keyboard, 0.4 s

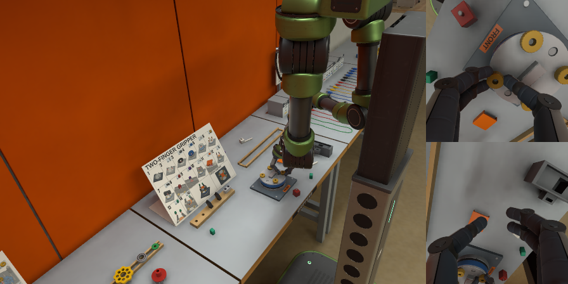R 332 961 1419, 0 100 0, 99 0 -16, 27, tips 0 -23 146, 12 21 146, -12 22 146. L 226 1010 1203, 1 100 -1, -99 1 10, 15, tips 0 16 145, 12 -14 146, -12 -17 146. Base. Camera 1883, -6 56 83, 99 10 0

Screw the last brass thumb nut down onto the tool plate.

R> x1 L> w2 e45 x15
